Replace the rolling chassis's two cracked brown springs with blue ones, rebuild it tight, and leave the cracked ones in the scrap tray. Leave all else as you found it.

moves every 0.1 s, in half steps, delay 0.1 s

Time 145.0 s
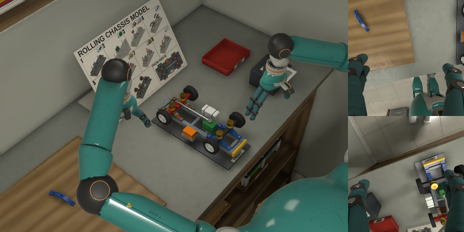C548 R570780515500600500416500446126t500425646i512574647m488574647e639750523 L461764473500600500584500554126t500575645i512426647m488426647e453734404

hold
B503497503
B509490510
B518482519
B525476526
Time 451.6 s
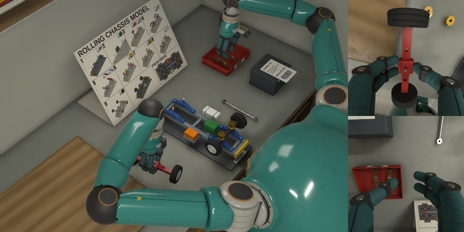C548 R545796597500600500438500422027t500477645i512521647m488522647e617749579 L480803478500600500544500590022t500519644i512480646m488481646e456749406

L496480545500464500500
L496480545500464502500
L498482544500464502500
L498480544500466500500
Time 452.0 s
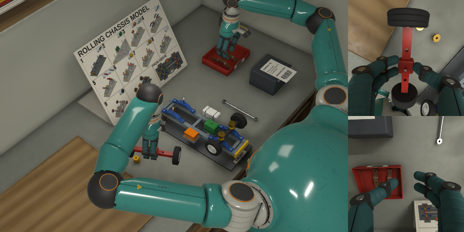C548 R545796597500600500438500422027t500477645i512521647m488522647e617749579 L479798487500600500518500598022t500519644i512480646m488481646e455748416

L496480545500464500500
L496478545500464500500e507484542
L498480544502466500500e511482539
L502482548502464502500
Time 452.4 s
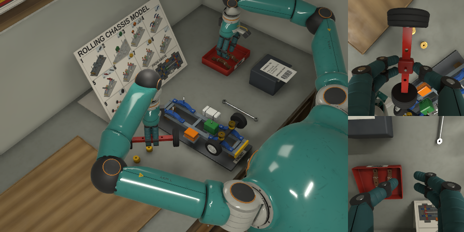C548 R545796597500600500438500422027t500477645i512521647m488522647e617749579 L478794497500600499491501600022t500519644i512480646m488481646e457746425

L508484551500464502500
L519492557500466500500
L531496564502466500500
L538498567502466500500
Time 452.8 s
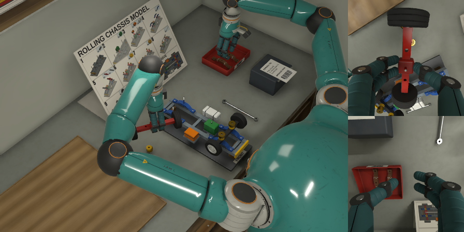C548 R545796597500600500438500422027t500477645i512521647m488522647e617749579 L481792509500600500465500594022t500519644i512480646m488481646e460743436

L540498567500466500500
L540500567500464500500
L538502567500464500500
L536500567502466502500
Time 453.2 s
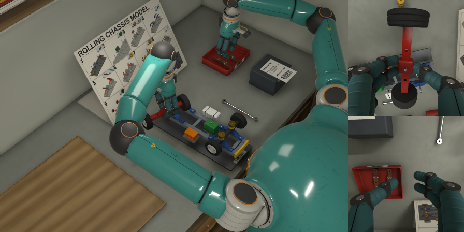C548 R545796597500600500438500422027t500477645i512521647m488522647e617749579 L489792524500600499441501581022t500519644i512480646m488481646e466743451

L536498567502468502500
L533502559500470500500
L526506550500476500500
L519514531502488500500
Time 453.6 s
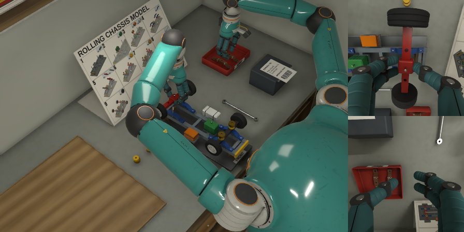C548 R545796597500600500438500422027t500477645i512521647m488522647e617749579 L496792538500600499424501565022t500519644i512480646m488481646e475742465

L511520515502496500500
L507524507
L504524506
L502516504
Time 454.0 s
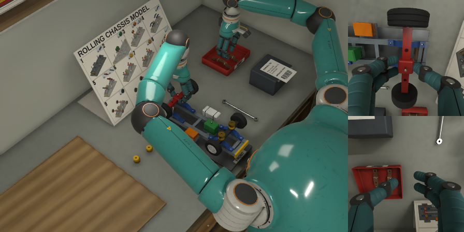C548 R545795597500600500438500422027t500477645i512521647m488522647e617749579 L498797541500600500422500562022t500519644i512480646m488481646e479744469

hold
hold
L500502500498500498500
L500504502498500496500
L500506502
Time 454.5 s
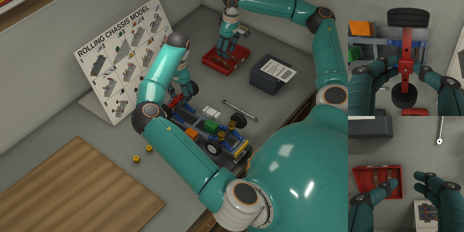C548 R545795597500600500438500422027t500477645i512521647m488522647e617749579 L499798542500600499422501562022t500519644i512480646m488481646e479746470

L502506500
L502508498
L500508500
L498506500
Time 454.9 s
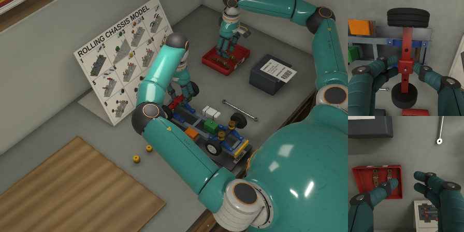C548 R545796597500600500438500422027t500477645i512521647m488522647e617749579 L499800542502600499422502562022t500519644i512480646m488481646e479747470

L500506500
L500506500
L500506500t500476489i500520492m500521491
L500504500
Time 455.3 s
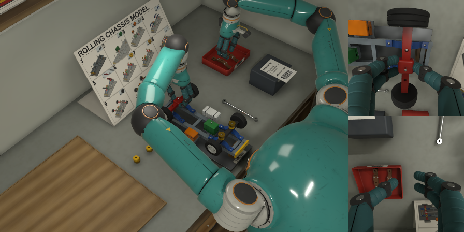C548 R545796597500600500438500422027t500477645i512521647m488522647e617749579 L499801542501600499422502562022t500519644i512480646m488481646e478748470

hold
hold
hold
L500506500
L502512502
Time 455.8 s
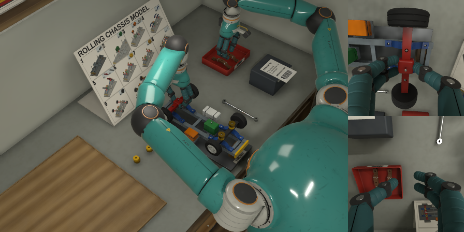C548 R545796597500600500438500422027t500477645i512521647m488522647e617749579 L499802542502600499422502562022t500519644i512480646m488481646e478748470

L500516502
L500518500
L500520500498500500500
L500510500
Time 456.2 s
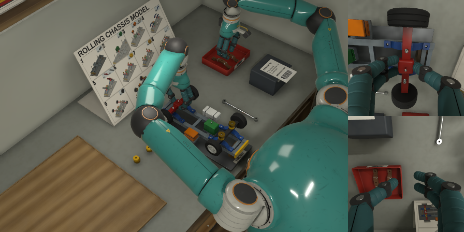C548 R545796597500600500438500422027t500477645i512521647m488522647e617749579 L499805542502600499422502562022t500519644i512480646m488481646e478750470

L500506500
L500506500
L498506500
L498506500
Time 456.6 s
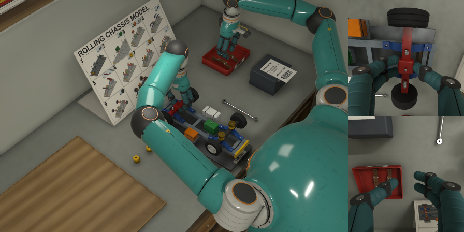C548 R545795597500600500438500422027t500477645i512521647m488522647e617749579 L499807542502600498422502562022t500519644i512480646m488481646e478751471

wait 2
L500502500t500488496i500511497m500511497
L500498500t500500501i500501500m500501500
R500500500 L500498500t500501500i500499500m500499500
L500496500t500502500i500497500m500497500
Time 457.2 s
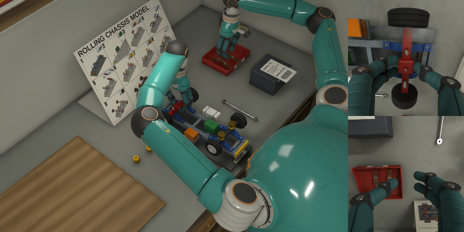C548 R545796597500600500438500422027t500477645i512521647m488522647e617749579 L499807542502600498422502562024t500521645i512480646m488480646e478750471

L500494500t500503499i500496500m500497500
L500486500
L500476500m500498500
L500466500502500502500t500502500m500498500
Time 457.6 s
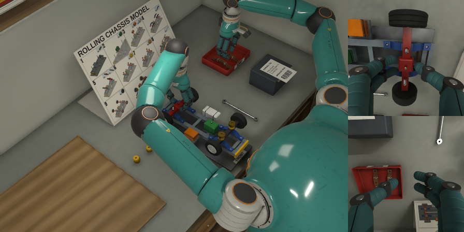C548 R545796597500600500438500422027t500477645i512521647m488522647e617749579 L499805542501600498422502562031t500524645i512476647m488477646e478750471

L500462498t500502501i500499500
L495464492502500502500t500502501
L475478470m500499500
L453492444t500501500e455488448
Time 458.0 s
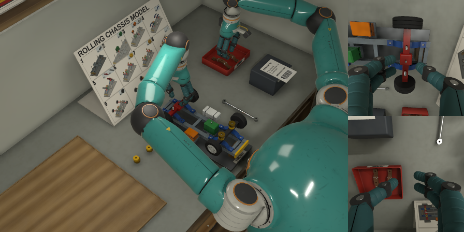C548 R545796597500600500438500422027t500477645i512521647m488522647e617749579 L498797540500600500422500562034t500526645i512475647m488475646e478746469

L442500433e448492434
L442502433
L444502432
L446498434
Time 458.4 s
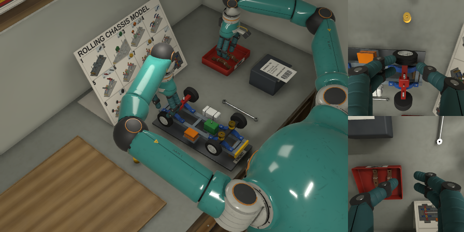C548 R545796597500600500438500422027t500477645i512521647m488522647e617749579 L486797526500600500422500562035t500527645i512475647m488475647e468744456

L449504436
L453512444
L467530465
L483548483
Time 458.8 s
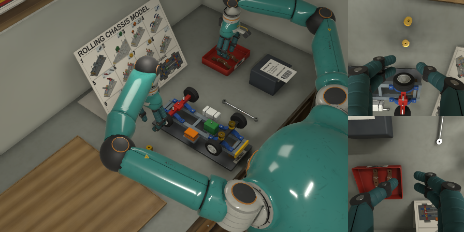C548 R545795597500600500438500422027t500477645i512521647m488522647e617749579 L475799513500600500422500562035t500527645i512475647m488475647e461745441

L491560491
L493562493
L493562493
L494556495
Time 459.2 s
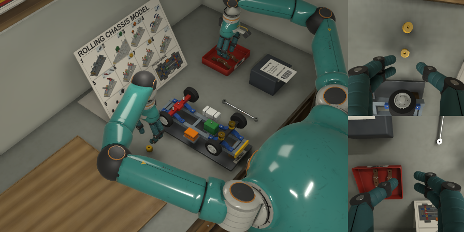C548 R545796597500600500438500422027t500477645i512521647m488522647e617749579 L473811511500600500422500562035t500527645i512475647m488475647e458751438

L494536497
L498512498
L500500500
hold
L500502500t500497500i500502500m500503500
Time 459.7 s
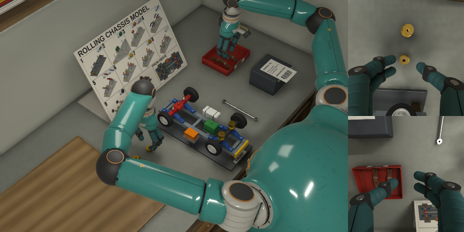C548 R545795597500600500438500422027t500477645i512521647m488522647e617749579 L473818510500600500422500562035t500527645i512475647m488475647e457755437

L502510500t500494499i500505499m500505499
L502518500t500497500i500502500m500502500
L502520500t500492498i500507499m500506499e500502502
L504520498t500501501i500499501m500499501
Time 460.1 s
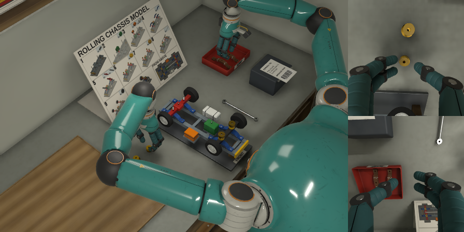C548 R545796597500600500438500422027t500477645i512521647m488522647e617749579 L473820510500600500422500562028t500523645i512478646m488478646e457756437

L504518498
L502518500t500504501i500497500
Li500499500m500499500
L500504500
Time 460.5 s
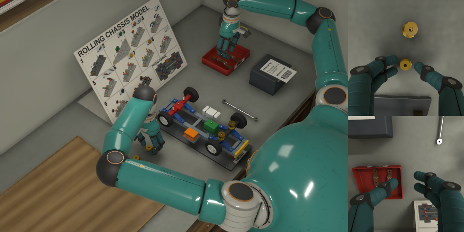C548 R545796597500600500438500422027t500477645i512521647m488522647e617749579 L473824510500600500422500562029t500523646i512477647m488477647e457757437

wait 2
Lt500495500i500505500m500505500
hold
Lt500495500i500505500m500505500
Lt500495500i500505500m500505500
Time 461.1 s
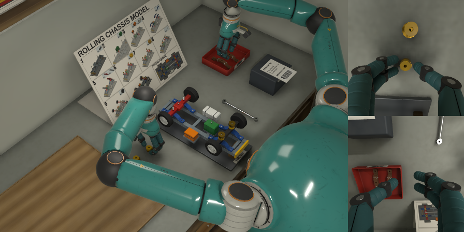C548 R545796597500600500438500422027t500477645i512521647m488522647e617749579 L473824510500600500422500562023t500521645i512480647m488480647e457757437

Lt500495500i500505500m500505500
Lt500495500i500505500m500505500
Lt500495500i500505500m500505500
Lt500498499i500502499m500502499
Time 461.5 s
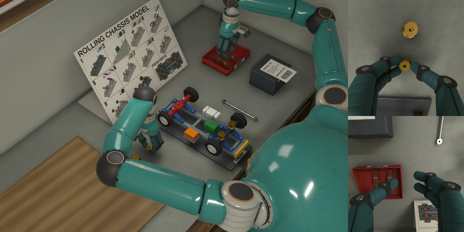C548 R545796597500600500438500422027t500477645i512521647m488522647e617749579 L473824510500600500422500562014t500516646i512485647m488485647e457757437

Lt500492496i500506497m500506497
Lt500487493i500510495m500510495
Lt500485493i500511495m500511495
Li500512496m500509497
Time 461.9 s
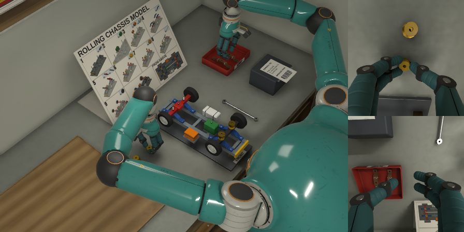C548 R545796597500600500438500422027t500477645i512521647m488522647e617749579 L473824510500600500422500562010t500514645i512486646m488488646e457757437

Lt500488495i500513495m500506498
Lt500493498i500510497m500502500
Li500511496
hold
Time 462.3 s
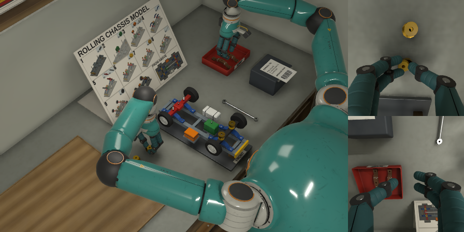C548 R545796597500600500438500422027t500477645i512521647m488522647e617749579 L473824510500600500422500562007t500512644i512486647m488490645e457757437

hold
hold
hold
hold
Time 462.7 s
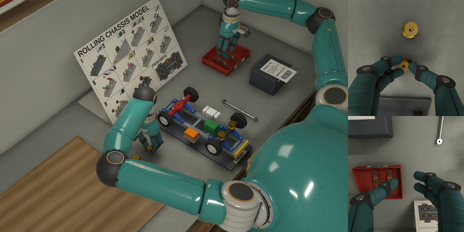C548 R545796597500600500438500422027t500477645i512521647m488522647e617749579 L473824510500600500422500562008t500513645i512486647m488490646e457757437

hold
hold
hold
hold
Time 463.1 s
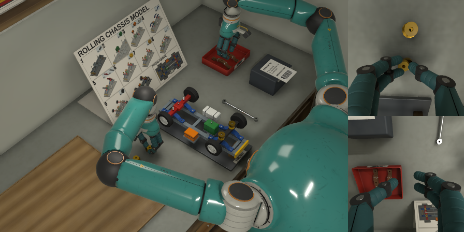C548 R545796597500600500438500422027t500477645i512521647m488522647e617749579 L473824510500600500422500562008t500513645i512486647m488490646e457757437

L500496500
L500486500
L500464500
L502446500
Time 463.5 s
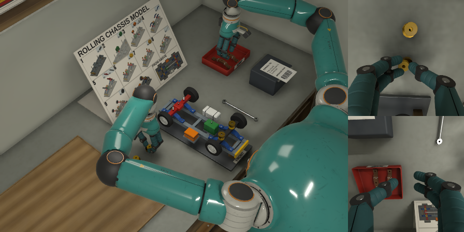C548 R545796597500600500438500422027t500477645i512521647m488522647e617749579 L473822510500600500422500562008t500513645i512486647m488490646e457756437

L502436500
L500434498
L500434500
L502438504
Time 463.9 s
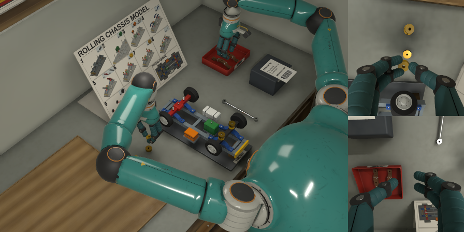C548 R545796597500600500438500422027t500477645i512521647m488522647e617749579 L474808510500600500422500562008t500513645i512486647m488490646e458750436

L509448517500506500500
L521460532498510500500
L530472548498514500500
L539480559500518500500
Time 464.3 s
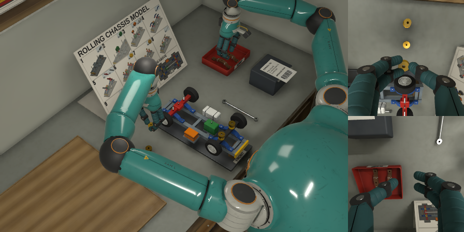C548 R545796597500600500438500422027t500477645i512521647m488522647e617749579 L477798515500600499425500566008t500513645i512486647m488490646e460746440

L543484559500518500500
L543486557502514500500
L540496551502508500500t500491496i500512495e532492549
L540506547
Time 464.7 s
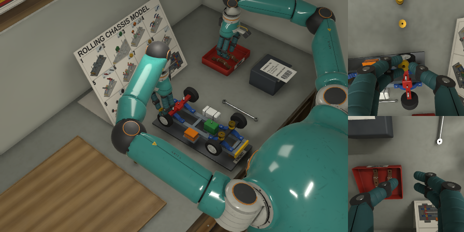C548 R545796597500600500438500422027t500477645i512521647m488522647e617749579 L485794527500600500433500574008t500513645i512486647m488490646e467744454

L542508547
L538512543
L522514526
L507520507
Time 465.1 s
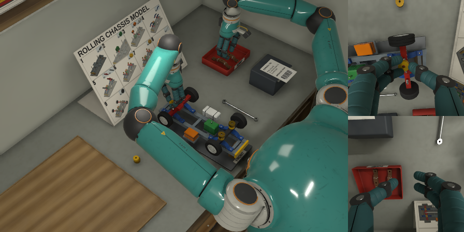C548 R545796597500600500438500422027t500477645i512521647m488522647e617749579 L494796537500600500434500575007t500512644i512486646m488490646e474744464

L498516498
hold
hold
hold
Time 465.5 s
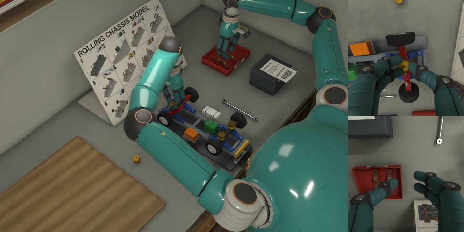C548 R545796597500600500438500422027t500477645i512521647m488522647e617749579 L494799537500600500434500575007t500512644i512486646m488490646e474746465

L498500500490500501500
L498500498482500501500
L498502500
L500504500496500500500
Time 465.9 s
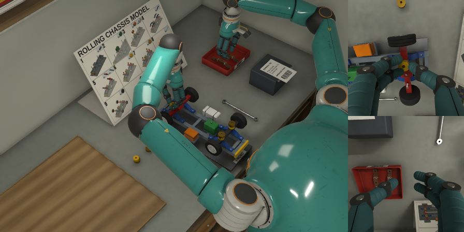C548 R545796597500600500438500422027t500477645i512521647m488522647e617749579 L493799537500600492434506575007t500512644i512486646m488490646e477746468

L498506498
hold
L500504500
L500506500
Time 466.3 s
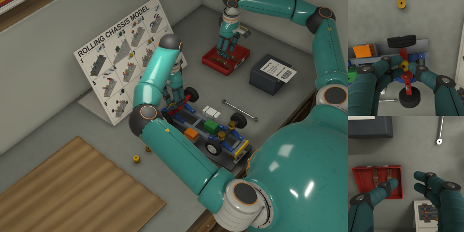C548 R545796597500600500438500422027t500477645i512521647m488522647e617749579 L493800536500600492434506575007t500512644i512486646m488490646e477746468

L500506500
L500504500
L500504500
L500506500
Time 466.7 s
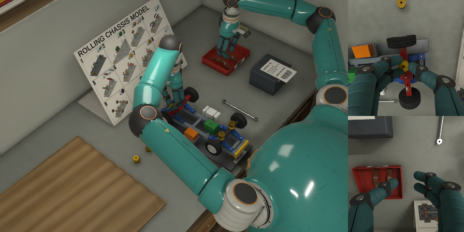C548 R545796597500600500438500422027t500477645i512521647m488522647e617749579 L493801536500600492434506575007t500512644i512486646m488490646e477747468

Lt500490496i500513494
Lt500489496i500514494m500504499
Lt500488495i500515494m500505499
hold
